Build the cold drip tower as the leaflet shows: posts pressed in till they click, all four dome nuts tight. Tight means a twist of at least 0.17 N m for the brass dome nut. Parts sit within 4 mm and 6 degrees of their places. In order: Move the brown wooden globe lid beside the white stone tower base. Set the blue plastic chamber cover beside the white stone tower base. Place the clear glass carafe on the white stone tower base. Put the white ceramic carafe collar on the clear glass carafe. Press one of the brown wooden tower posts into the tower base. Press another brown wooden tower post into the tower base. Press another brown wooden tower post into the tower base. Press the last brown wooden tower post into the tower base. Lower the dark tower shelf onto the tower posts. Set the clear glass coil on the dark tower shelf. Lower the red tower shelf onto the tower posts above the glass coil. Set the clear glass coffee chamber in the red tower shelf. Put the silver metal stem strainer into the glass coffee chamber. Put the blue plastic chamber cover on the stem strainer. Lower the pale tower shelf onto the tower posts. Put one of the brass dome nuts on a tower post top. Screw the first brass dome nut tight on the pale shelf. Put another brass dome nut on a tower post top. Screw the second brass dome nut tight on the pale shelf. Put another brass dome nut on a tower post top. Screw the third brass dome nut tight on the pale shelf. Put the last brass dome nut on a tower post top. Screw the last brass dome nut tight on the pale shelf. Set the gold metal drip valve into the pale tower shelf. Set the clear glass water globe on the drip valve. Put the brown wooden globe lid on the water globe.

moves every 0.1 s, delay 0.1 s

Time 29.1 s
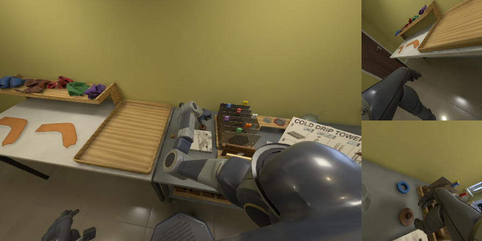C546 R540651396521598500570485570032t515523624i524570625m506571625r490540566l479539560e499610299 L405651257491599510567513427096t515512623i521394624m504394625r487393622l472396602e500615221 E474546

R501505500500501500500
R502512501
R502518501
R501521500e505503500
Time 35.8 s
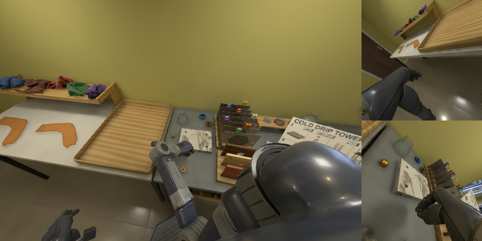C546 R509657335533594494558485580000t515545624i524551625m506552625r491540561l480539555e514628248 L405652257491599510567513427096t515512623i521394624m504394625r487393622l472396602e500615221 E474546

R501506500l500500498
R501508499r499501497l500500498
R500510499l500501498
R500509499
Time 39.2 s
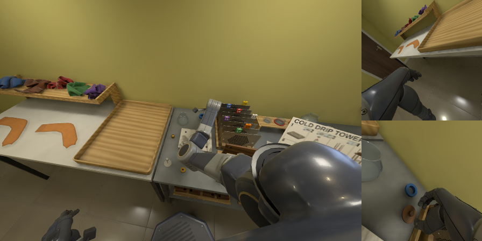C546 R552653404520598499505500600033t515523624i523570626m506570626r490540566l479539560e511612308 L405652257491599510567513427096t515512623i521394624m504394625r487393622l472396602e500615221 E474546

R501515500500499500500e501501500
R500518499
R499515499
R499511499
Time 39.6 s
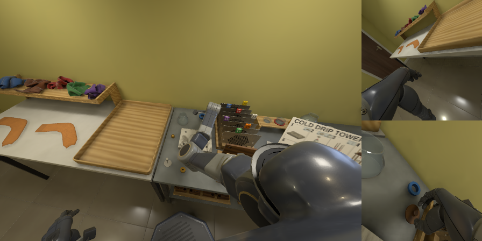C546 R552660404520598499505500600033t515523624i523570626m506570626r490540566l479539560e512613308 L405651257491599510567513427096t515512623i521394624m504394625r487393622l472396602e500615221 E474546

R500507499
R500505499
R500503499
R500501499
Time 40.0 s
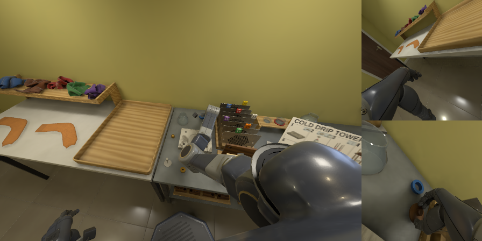C546 R552663404519598499505500600033t515523624i523570626m506570626r490540566l479539560e513613308 L405651257491599510567513427096t515512623i521394624m504394625r487393622l472396602e500615221 E474546

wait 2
Rt500505500i500495500m500494500
hold
Rt500501500i500494500m500494500
Ri500494500m500494500
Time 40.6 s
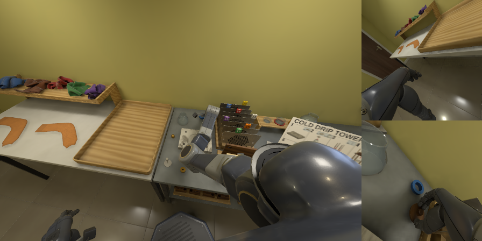C546 R552663405519598500505499600027t514524625i523567626m506565626r490540566l479539560e513613308 L405651257491599510567513427096t515512623i521394624m504394625r487393622l472396602e500615221 E474546

Ri500494500m500494500
Ri500493500m500494500
Ri500492499m500500499
Ri500493499
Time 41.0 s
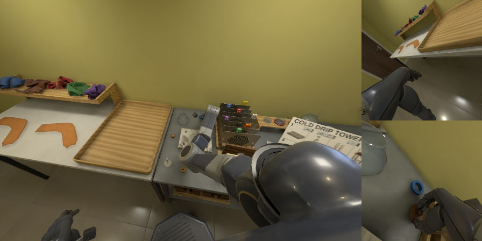C546 R552663405519598500505499600021t515523625i523560626m506559626r490540566l479539560e513613308 L405651257491599510567513427096t515512623i521394624m504394625r487393622l472396602e500615221 E474546

Ri500494500
Ri500495500
Rt500503500
Rt501508498i500498498m500497499r500500499l500500499
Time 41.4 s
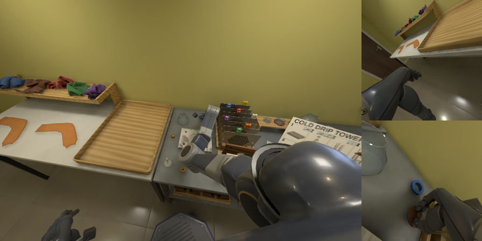C546 R552663405519598500505499600019t515523625i524553626m506561625r490540566l479539560e513613308 L405651257491599510567513427096t515512623i521394624m504394625r487393622l472396602e500615221 E474546

Rt501513497i499497498m500495498r500500497l500500497
Rt501516496i499496498m499494498l501500497
Rt500504500i499500500m500499500r500500497
Rt500504499i500499500m500497499r500500497l501501498
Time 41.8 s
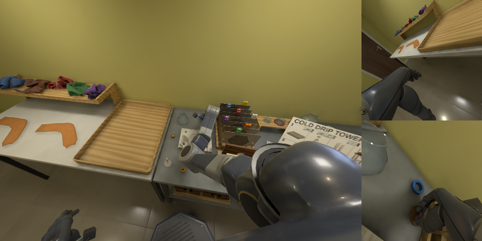C546 R552664404519598499505500600008t516532623i523550624m506559624r490540563l479539557e513613308 L405651257491599510567513427096t515512623i521394624m504394625r487393622l472396602e500615221 E474546

Rm500496498r500500497l500500498
Rt499506499i500498500m500494498r500500497l500500498
Rr500500497l500500498
Rl500501498
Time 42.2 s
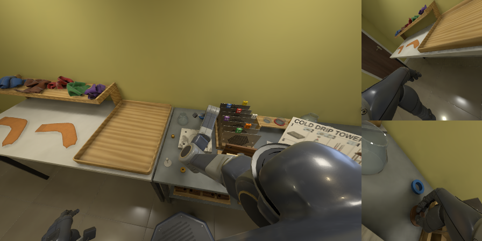C546 R552664404520598499505500600007t516532623i523549624m507559625r491540560l479540554e513613308 L405651257491599510567513427096t515512623i521394624m504394625r487393622l472396602e500615221 E474546

Rt499508498i500498499m499493497r500501498l500501498
Rt499506499i500499500m499494498l500501498
Rt499507498i500498500m499492498r499501498
Ri500499500r499501499l500501499
Rt499509497i499498499m500492497
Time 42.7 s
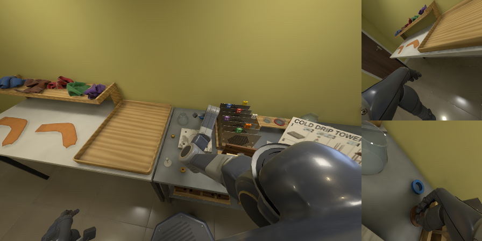C546 R552664404520598499505500600006t516532624i523548624m506558625r490541557l478541551e513613308 L405651257491599510567513427096t515512623i521394624m504394625r487393622l472396602e500615221 E474546

Rt499510497i499498499m500492496r500502499
Rt499506498i500500501m500494497
Rt499507498i500499500m500493497
R500498499t499508498
R500494499i500500499
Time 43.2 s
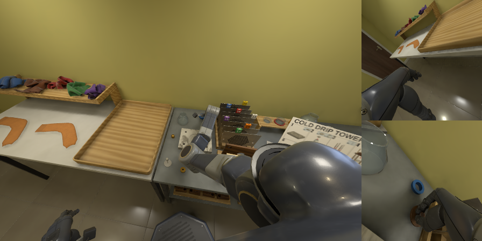C546 R552664404520598499505500600005t516532624i522546624m507558625r490543556l478542551e513613308 L405651257491599510567513427096t515512623i521394624m504394625r487393622l472396602e500615221 E474546

R500488499
R500482499t498508498
R499479499
R499478499
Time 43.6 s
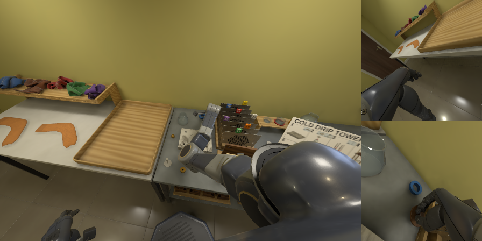C546 R552658404520598499505500600006t515532624i523547623m507558625r490543556l478542551e512612308 L405651257491599510567513427096t515512623i521394624m504394625r487393622l472396602e500615221 E474546

R500483499
R500492499t499504499i500501501m499495498
Rr500500501
Rl500499501
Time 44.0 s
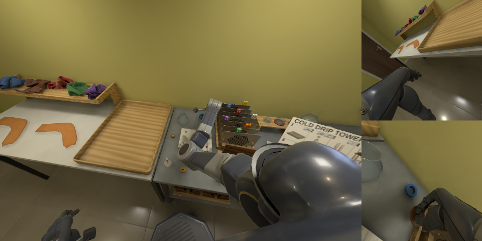C546 R552653404520598499505500600006t515531624i523547624m506558625r490543556l478542551e511611309 L405651257491599510567513427096t515512623i521394624m504394625r487393622l472396602e500615221 E474546

hold
R496492500500501500500
R488479501500502500500
R477466501500503500500e484486503
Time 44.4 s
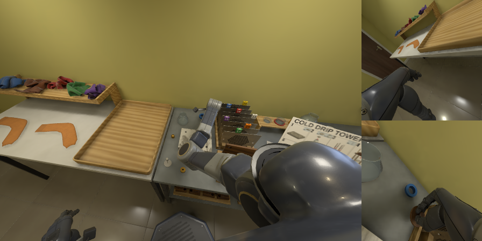C546 R551651404519598499506500600007t515531624i523548624m506558625r490543557l478541552e510610309 L405651257491599510567513427096t515512623i521394624m504394625r487393622l472396602e500615221 E474546

R468458500500505500500e478482502
R461458492500507500500t499505499m500494498r500500501
R457464479500507500500
R457473465500507500500m500494497
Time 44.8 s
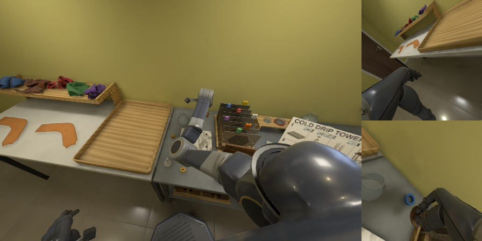C546 R536633402519598498514500599007t515531624i523548624m506558626r490542558l478541552e499605306 L405651257491599510567513427096t515512623i521394624m504394625r487393622l472396602e500615221 E474546

R459484454499508500500t499507498i500499500r500500499e476508462
R462492448499508500500t500509497i500499499m499493496l501501499e481511456
R464497446499508500500t500511497i500498499e488514453
R467501444499508500500t500511497i499498499m499492496r500501499e494516452
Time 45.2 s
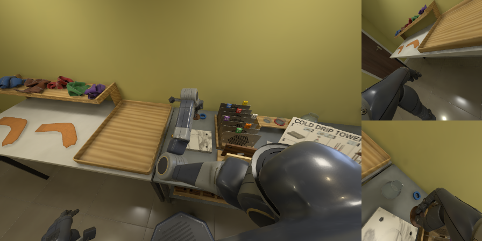C546 R518627382518598496525499597005t515532624i522546624m506557625r490542557l478541552e491610287 L405652257491599510567513427096t515512623i521394624m504394625r487393622l472396602e500615221 E474546

R469504443499507500500t500512496i499498499m500491496e499516452
R473510443499507500500e506517452
R480517442499508499500t499512496i500498499m500489495
R492527446499508499500
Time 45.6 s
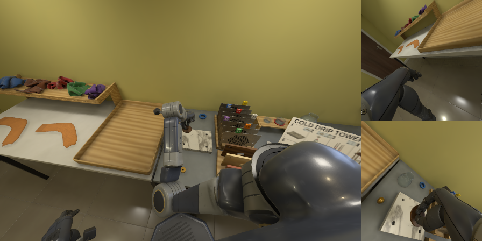C546 R505630358518598494536499593004t516533624i522545623m507558625r490543556l479542551e495618265 L405652257492599510567513427096t515512623i521394624m504394625r487393622l472396602e500615221 E474546

R506538453498507500500
R514543463498506500500
R516542473499505500500e547520480
R513536484499504500500
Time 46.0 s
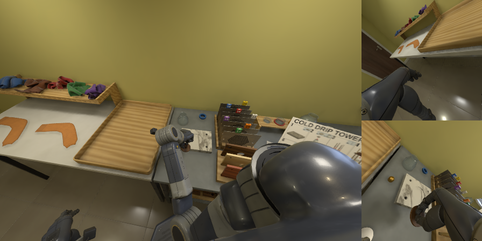C546 R507646339518598492545499589004t515532624i522545623m507558625r490543556l479542551e515629252 L405652257491599510567513427096t515512623i521394624m504394625r487393622l472396602e500615221 E474546

R507529493
R502519497i500500501m498489495
R501508499t499510498i500501501r499500499
Rt499509498m499490496
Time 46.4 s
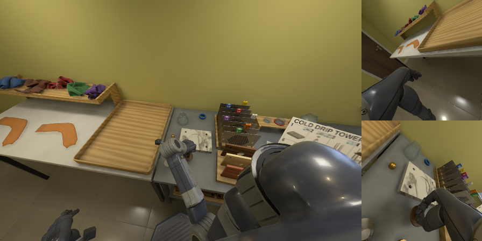C546 R510657336517598491548500588004t516533624i523545624m506558625r490543556l479542551e523632251 L405652257491599510567513427096t515512623i521394624m504394625r487393622l472396602e500615221 E474546

Rt499506499m500493497
Rt499506498i501504501
R500501499t499509497i501504501m499492496
R500504499t499510497
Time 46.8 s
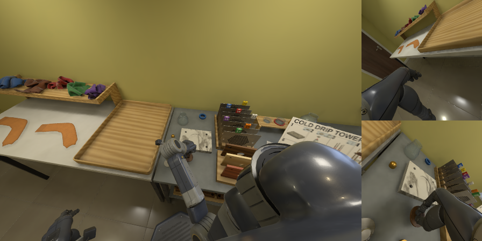C546 R510658336517598491548500588004t515531624i522544623m507557625r490543556l478542551e523632251 L405652257491599510567513427096t515512623i521394624m504394625r487393622l472396602e500615221 E474546

R500507499
R501509499
R501509499
R500508499
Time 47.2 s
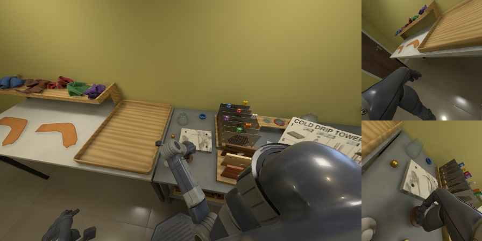C546 R510661336517598491548500588004t515531624i522544623m506557625r489543556l478542551e526633251 L405652257491599510567513427096t515512623i521394624m504394625r487393622l472396602e500615221 E474546

R500505499
R500503499
R500502499
hold
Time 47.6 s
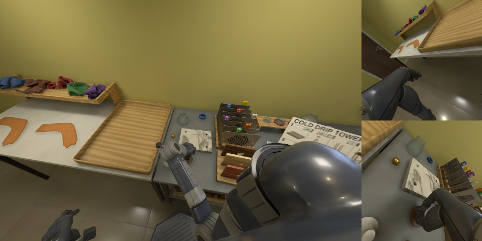C546 R509663336517598491548500588004t515531624i522544623m506557625r489543556l478542551e527633251 L405652257491599510567513427096t515512623i521394624m504394625r487393622l472396602e500615221 E474546

hold
Rt499507498i501503501m500493497
Rt500502499i500501500m500498499
Rt500499500m500501500
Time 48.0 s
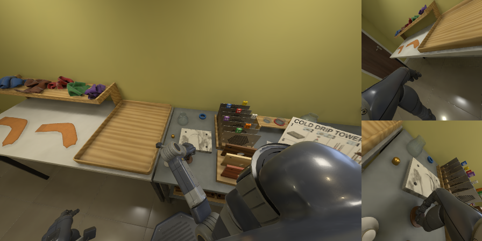C546 R509664336517598491548500588004t515531624i522543623m506557625r489543556l478542551e527633251 L405652257491599510567513427096t515512623i521394624m504394625r487393622l472396602e500615221 E474546

Rt500498500i500503501m500502500
Rt500497500i501506502m500503500
Rt500496500m500504500
Rt500490500i502525504m500511500r500498503l501498502
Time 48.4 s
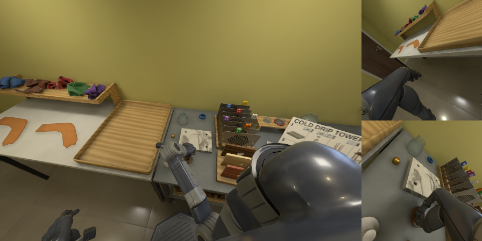C546 R509664336517598491548500588010t515527624i521543623m506561625r489543556l478542551e527633251 L405652257491599510567513427096t515512623i521394624m504394625r487393622l472396602e500615221 E474546

Rt500494500i502526503r500499503l501497503
Rt500498500i502520501r500498506l500499504
Ri501515499l500499503
Ri501509498
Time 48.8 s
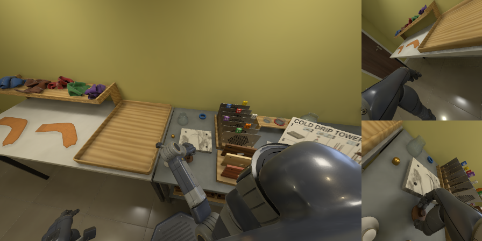C546 R509664336517598491548500588032t515522624i524569626m506570625r490541562l478540555e527633251 L405652257491599510567513427096t515512623i521394624m504394625r487393622l472396602e500615221 E474546

Rt500501500i500506499r500500502l500500502
Ri500499500r500500502l500500502
Ri500497501r500500502
Rr500500502l501500502
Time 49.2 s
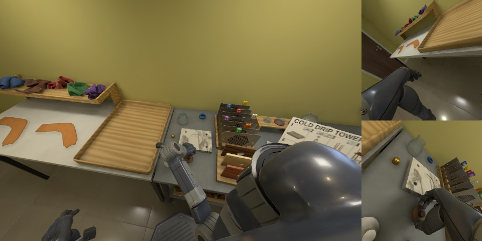C546 R509664336517598491548500588033t515523624i524572625m506570625r490541564l478539558e527633251 L405652257491599510567513427096t515512623i521394624m504394625r487393622l472396602e500615221 E474546

R501499499i500498500
R501496500i500499500r500500501l501500502
R501485500l500500501
R504473503
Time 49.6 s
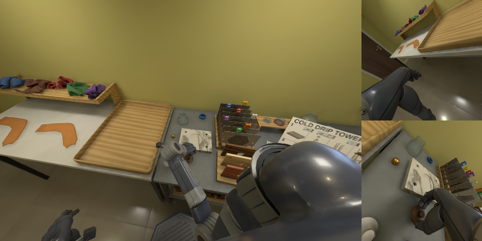C546 R510661336517598491548500588033t515523624i524570625m506570625r490541566l479539560e525632251 L405652257491599510567513427096t515512623i521394624m504394625r487393622l472396602e500615221 E474546

R515471516501498500500
R526476529501495500500
R535484538501493500500
R538490542502492500500e481495524
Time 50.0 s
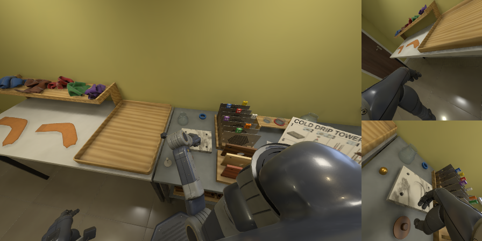C546 R520650348518598492542500591032t515523624i524570625m506570625r490541566l478539560e516630257 L405652257491599510567513427096t515512623i521394624m504394625r487393622l472396602e500615221 E474546

R538493545502491499500e480493530
R535494546502491499500e482491537
R531494549503492500500e484488543
R526495552503492500500e487485547
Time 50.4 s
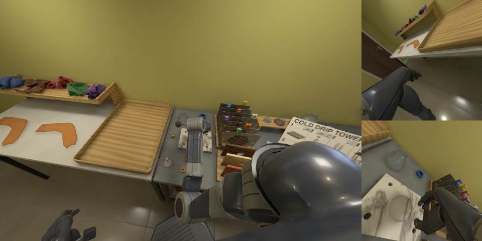C546 R535647369519598496530498595032t515523624i524570625m506570625r490541566l478539560e507626274 L405651257491599510567513427096t515512623i521394624m504394625r487393622l472396602e500615221 E474546

R520496555503491500500e492482550
R515497556503491499500
R509498557503492499500
R504499558503492500500
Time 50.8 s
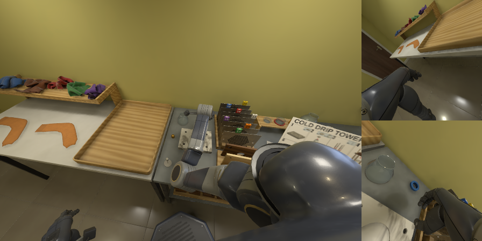C546 R543646394520598501518495598032t515523624i524570625m506570625r490541566l478539560e506617297 L405651257491599510567513427096t515512623i521394624m504394625r487393622l472396602e500615221 E474546

R500500557503491500500
R499501554503492500500
R498505547502494500500
R498510537502495500500
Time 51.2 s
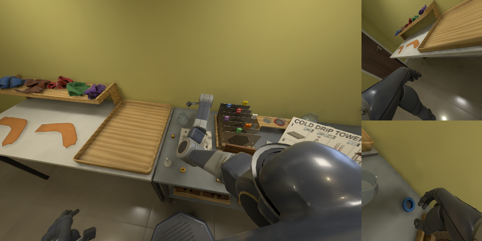C546 R544647418520598505507493600032t515523624i524570625m506570625r490541566l478539560e513606315 L405651257491599510567513427096t515512623i521394624m504394625r487393622l472396602e500615221 E474546

R497516521
R496518507e505498505
R496512500
hold
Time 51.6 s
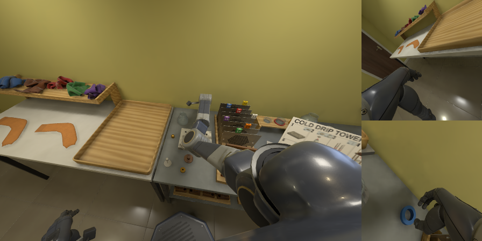C546 R543653424520598507504492600032t515523624i524570625m506570625r490541566l478539560e516604319 L405651257491599510567513427096t515512623i521394624m504394625r487393622l472396602e500615221 E474546

hold
hold
R499500499
hold
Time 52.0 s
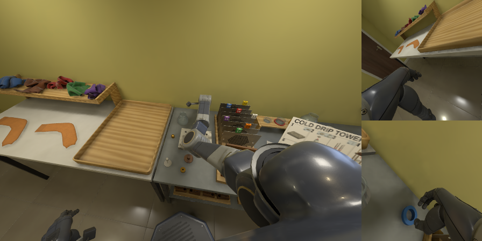C546 R543653424520598507504492600032t515523624i524570625m506570625r490541566l478539560e516604318 L405651257491599510567513427096t515512623i521394624m504394625r487393622l472396602e500615221 E474546

R500502500t500491500i500509500m500509500
R501507501t500483500i500517500m500517500
R501513501t500481500i500519500m500519500
R500519500499500500500
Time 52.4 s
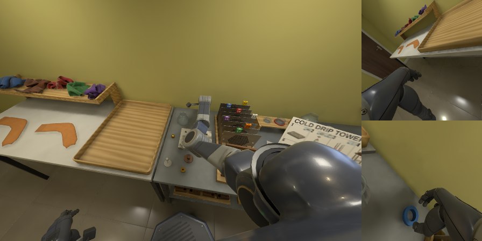C546 R543657425520598507504492600063t515508624i524586626m506586625r490541566l478539560e518604319 L405651257491599510567513427096t515512623i521394624m504394625r487393622l472396602e500615221 E474546

R500519499
R500515498
R499511498
R500507499
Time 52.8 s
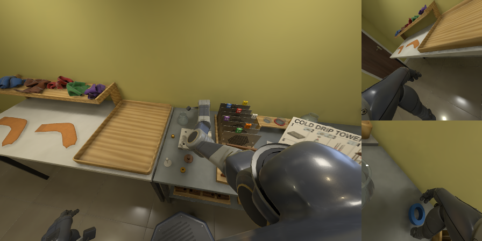C546 R543665425520598506504493600074t515502624i524591625m506591625r490541566l478539560e520605319 L405651257491599510567513427096t515512623i521394624m504394625r487393622l472396602e500615221 E474546

R500504499
hold
hold
hold
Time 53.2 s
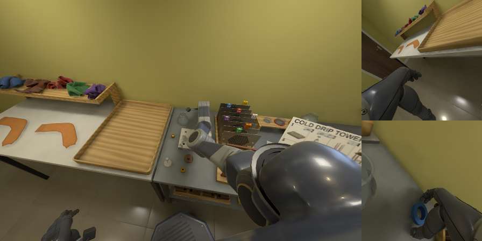C546 R543666425520598506504493600074t515502624i524591625m506591625r490541566l478539560e521605319 L405651257491599510567513427096t515512623i521394624m504394625r487393622l472396602e500615221 E474546

Rt500506500i500495500m500495500
hold
Rt500506500i500495500m500495500
Rt500505500i500495500m500495500
Rt500505500i500495500m500495500
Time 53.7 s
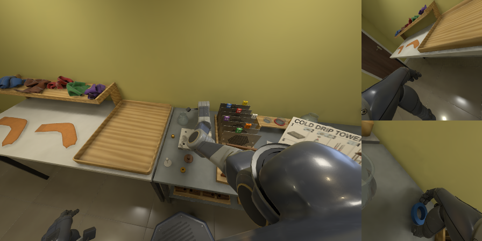C546 R543666425520598506504493600061t515509624i524585625m506585625r490541566l478539560e521605319 L405651257491599510567513427096t515512623i521394624m504394625r487393622l472396602e500615221 E474546

Rt500504500i500495500m500495500
Rt500504500i500495500m500495500
Rt500499500i500495500m501500500
Ri500495500m500501500
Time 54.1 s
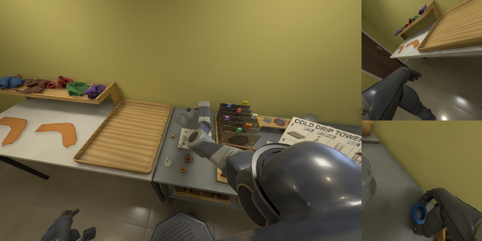C546 R543666425520598506504493600054t515511624i524579625m506581626r490541566l478539560e521605319 L405651257491599510567513427096t515512623i521394624m504394625r487393622l472396602e500615221 E474546

Rt500505500i500499500m500498499
Rt501513499i499497500m500494499r500500498l501500498
Rt502520498i499494499m500491498r500500497
Ri499492499l501500497
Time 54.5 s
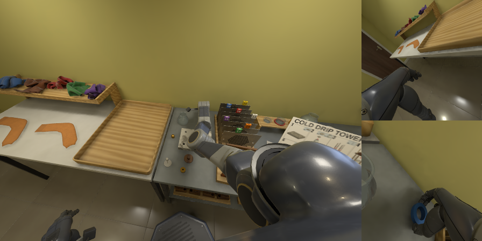C546 R543666425520598506504493600052t515513624i524579626m506581625r490541564l479539558e521605319 L405651257491599510567513427096t515512623i521394624m504394625r487393622l472396602e500615221 E474546

R500492496t501518497i499490498m500490498r500500497
R499479493i499490499r500500497l501500497
R495475481500498500500
R489479464500496500500i499491499r500500497l500500498
